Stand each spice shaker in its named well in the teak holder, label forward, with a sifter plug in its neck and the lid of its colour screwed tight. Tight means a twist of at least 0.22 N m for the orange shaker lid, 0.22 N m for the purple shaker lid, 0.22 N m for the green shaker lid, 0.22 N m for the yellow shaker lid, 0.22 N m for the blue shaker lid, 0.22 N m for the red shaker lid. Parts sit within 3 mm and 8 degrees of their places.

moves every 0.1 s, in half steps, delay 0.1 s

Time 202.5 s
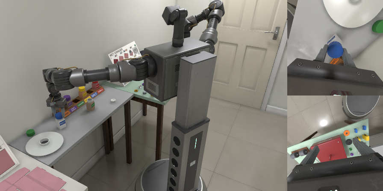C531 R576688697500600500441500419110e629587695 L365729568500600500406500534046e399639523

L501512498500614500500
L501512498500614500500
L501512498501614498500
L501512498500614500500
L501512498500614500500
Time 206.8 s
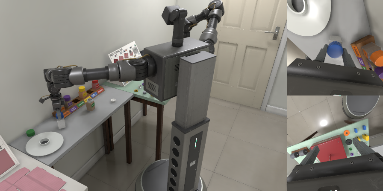C531 R575688697500600500441500419110e629587695 L366729568500600500453500588046e399638523

L498500499500388500500
L500500500500404500500e497500503
L500502500500424500500
L501502503500456500500
L502502501500484500514
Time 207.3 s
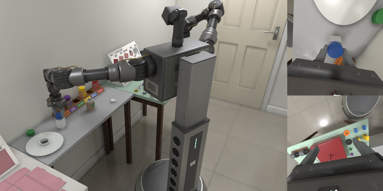C531 R575688697500600500441500419110e629587695 L365730568500600500403500523046e399639523

L500502500500498500510
hold
L500500500
hold
hold
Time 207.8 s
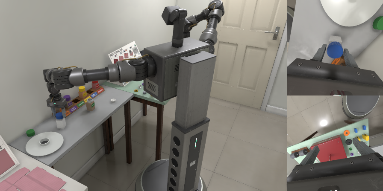C531 R575688697500600500441500419110e629587695 L365730568500600500402500520056e399639523

L500500500503500499500
L501500498509502499500
L500498496514504497500
L501498496519504496500
L500498500519504496500
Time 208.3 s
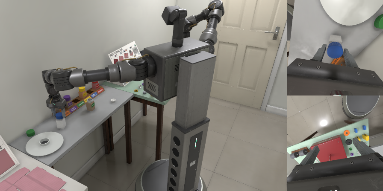C531 R575688697500600500441500419110e629587695 L365730568502600508403500522056e400639518

L499500502511502498500
hold
hold
hold
hold
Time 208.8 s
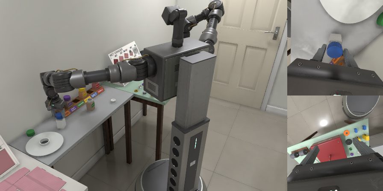C531 R575688697500600500441500419110e629587695 L365730568503599513403500523056e401639516

hold
hold
L502500501500500500477
hold
hold
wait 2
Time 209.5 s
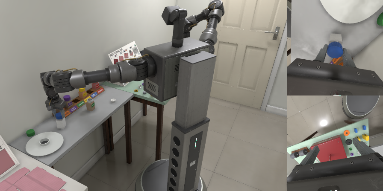C531 R575688697500600500441500419110e629587695 L365730568503599513403500523046e401639516

hold
L500502500
L500508500
L500510500500512500500
L500512500500536500500
L500512500500560500500
L498512499501580498500
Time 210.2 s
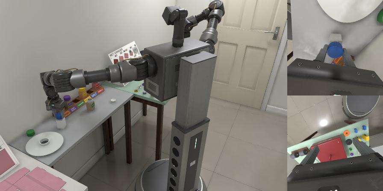C531 R576688697500600500441500419110e629587695 L365730568505599513408500539046e400639518

L498512499500594500500
L501512498500598500500
L500512500500598500500e490490543
L498512499500598500500
L498512499500588500500
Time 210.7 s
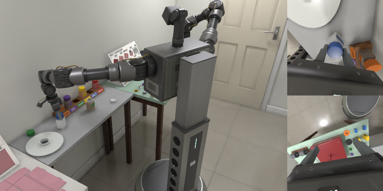C531 R576688697500600500441500419110e629587695 L365730568513599505466500594046e398637529

L498512499500574500500
L501506503500550500500
L502496511500524500500
L508478531500506500500
L517456558500496500500
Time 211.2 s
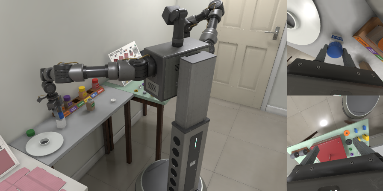C531 R575688697500600500441500419110e629587695 L366729570514599498511500599046e397636534

L525442580500480500500e498466538
L527440592500462500500e498458544
L527442598500446500500e499462542
L527444598500436500500e501464541
L525444597501428498500e503464542
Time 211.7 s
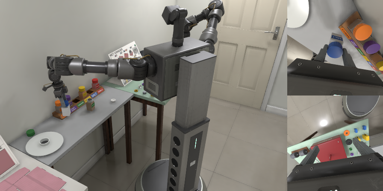C531 R575688697500600500441500419110e629587695 L372715592513599502481500598046e397627544

L526444600500420500500e505464543
L527446598500414500500e506470545
L526446600500410500500e509470550
L526448602501408498500e511470556
L526452602501406498500e514470563
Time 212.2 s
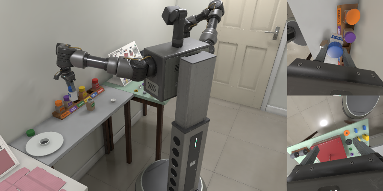C531 R575688697500600500441500419110e629587695 L379701617508599511419500559046e399618557

L526458602500404500500e519472574
L527462604500404500500e525476586
L528470607500406500500e533478594
L528480607500408500500e541486606
L526496606500412500500e551494609
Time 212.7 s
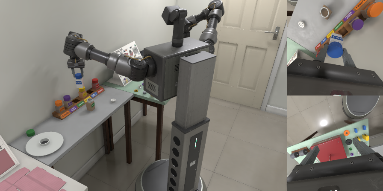C531 R575688697500600500441500419110e629587695 L386692644497599513402500478046e407612581

L526512602502418501500e557510616
L523536592502426501500
L519562574501432503500
L513584550500442500500
L508596531500452500500
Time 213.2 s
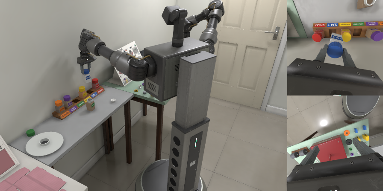C531 R575688697500600500441500419110e629587695 L393700668489599509438500421046e422623607

L501586513500466500500
L501562503502482501500
L498532499
L499512497
hold
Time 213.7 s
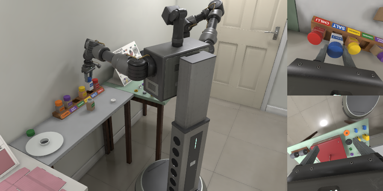C531 R575688697500600500441500419110e629587695 L393717671488599507456501410046e425633611

hold
hold
hold
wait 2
L497510501497502501500
L497520501
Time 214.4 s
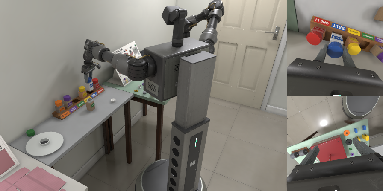C531 R575688697500600500441500419110e629587695 L393717670488599507456501410046e425634612

L497530501
L497532501
L498532499
L500528500
L500526500
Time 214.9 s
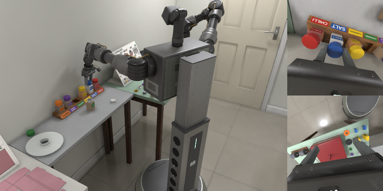C531 R575688697500600500441500419110e629587695 L392725671488599506455500411046e428640614

L500520500
L500512500
L500508500500502500500
hold
hold
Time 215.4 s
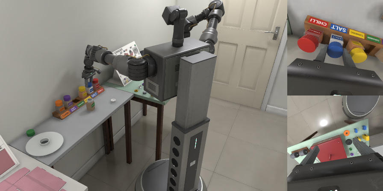C531 R576688697500600500441500419110e629587695 L392727671487599506454500411046e428642614

L500508500500504500500
L500508500500510500500
L501508498500514500500
L501508498500518500500
L500508500500520500500
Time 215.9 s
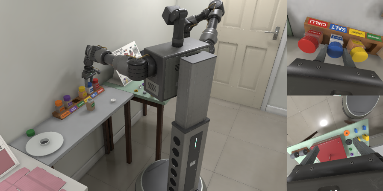C531 R576688697500600500441500419110e629587695 L393727671488599507448500414046e426641613

L500508500498520499500
L500508500500518500500
L500508500500514500500
L497502501500500500500
hold
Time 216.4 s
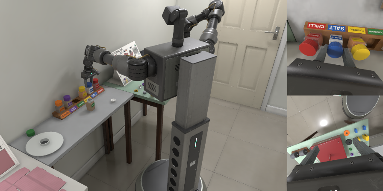C531 R576688697500600500441500419110e629587695 L393727671488599509438500421046e426640612

hold
L500502500
hold
L500502500500500500514
hold
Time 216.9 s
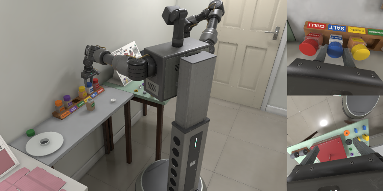C531 R575688697500600500441500419110e629587695 L392727671488599509440500420046e426640612

hold
L500500500
hold
L501490498
L503478499
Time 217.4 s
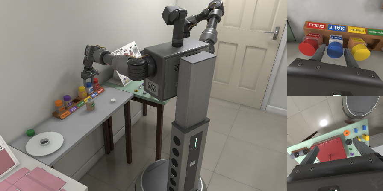C531 R575688697500600500441500419110e629587695 L393727671488599508440500420060e425640612

L510462495500502500500
L523452490499506497500
L540458479497510497500
L561474470497514497500
L579500461496518494500
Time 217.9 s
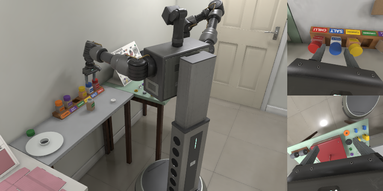C531 R575688697500600500441500419110e629587695 L401718667490599508435499424060e419632604

L591520458494524493500e471494463
L594538455494526493500
L594548455492528493500
L592558456492528493500
L588560459492526493500
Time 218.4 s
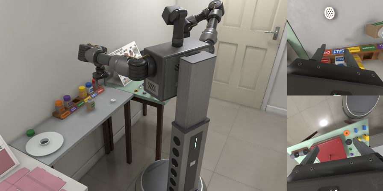C531 R575688697500600500441500419110e629587695 L424727655496600504419499441060e414635598

L584560459494522493500
L576556463495518496500e507536509
L558546471497512497500e508526512
L539534481e506520507
L521520491498502499500e505514504
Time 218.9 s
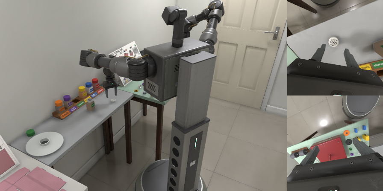C531 R575688697500600500441500419110e629587695 L441740647500600500412500453060e415643600

hold
L500502500500500500500
hold
hold
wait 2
L500514500
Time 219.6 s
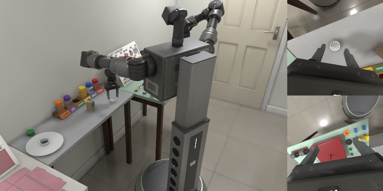C531 R575688697500600500441500419110e629587695 L442741646500600500412500453060e416644600

L501528498
L501532498
L500528500
L500516500
hold
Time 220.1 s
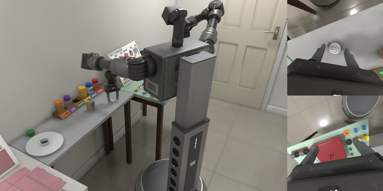C531 R575688697500600500441500419110e629587695 L442748646500600500412500453060e416649600

hold
L500500500500500500462
hold
hold
hold
hold
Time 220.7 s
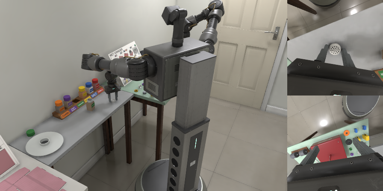C531 R575688697500600500441500419110e629587695 L442748646500600500412500453036e416649600

hold
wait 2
L495490496
L489478489
L472464479500498500500
L457454467500494500500
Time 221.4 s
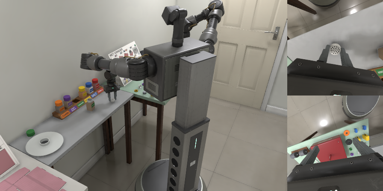C531 R575688697500600500441500419110e629587695 L439744644500600500412500453035e414646597

L442448456501490498500
L433446451500488500500e460456431
L430446448500486500500e464452433
L428448447498484499500e469458430
L428450447498486499500
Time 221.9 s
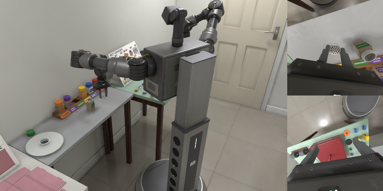C531 R575688697500600500441500419110e629587695 L422730632500600500418500443035e404635580

L428456447498488499500
L430460448500488500500
L437472452500490500500
L453484465
L472494479
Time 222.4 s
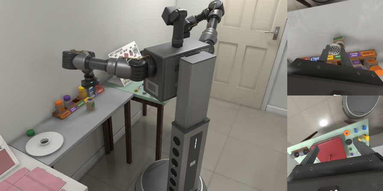C531 R575688697500600500441500419110e629587695 L406722620501600500423501436035e399631564

L486500491
hold
L500500500
hold
hold
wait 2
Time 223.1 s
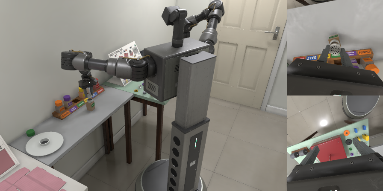C531 R575688697500600500441500419110e629587695 L404721619500600500423500436035e399631563

L501510503
L501518503
L499524502
L500524500
L500522500e500508504
L500516500e500500504
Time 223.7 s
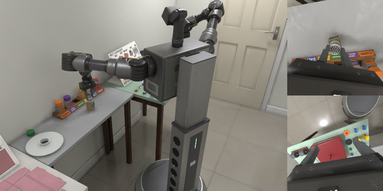C531 R575688697500600500441500419110e629587695 L404727619500600500423500436035e399634564

L500510500e499504502
Le498502499
hold
hold
L500502500500498500525
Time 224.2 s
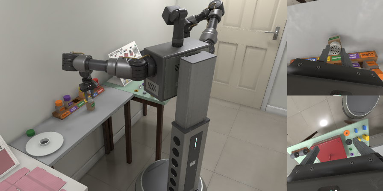C531 R575688697500600500441500419110e629587695 L404728619500600500423500436035e399634565

hold
hold
hold
hold
hold
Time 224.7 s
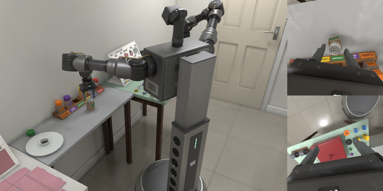C531 R575688697500600500441500419110e629587695 L404728619500600500423500436060e399634565

L501496498
L499486497
L493474495
L479460481501500503500
L462454464
L441462446503498503500
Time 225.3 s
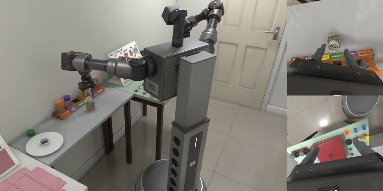C531 R575688697500600500441500419110e629587695 L401722617499600501423500436060e398630559

L427478434505496504500
L418494428507494505500
L416502428507494505500e499502423
L416508428506492507500e502500426
L418514428507492509500
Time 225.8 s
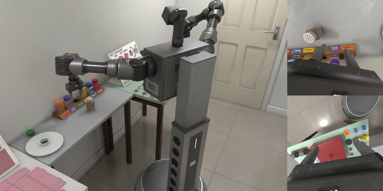C531 R575688697500600500441500419110e629587695 L381719600496600506426501433060e397629539

L420520429507492509500
L420522429507492509500
L420526429507492509500
L420530429507492509500
L419532431507492509500
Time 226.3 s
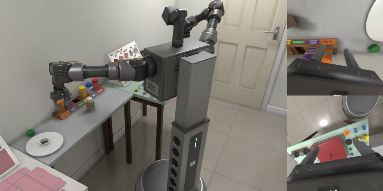C531 R575688697500600500441500419110e629587695 L360724582488599512431500427060e399634524

L421532432507494509500e507514475
L421532432507494509500e501512485
L421532432507494509500
L423534432505494508500
L423534432506494507500
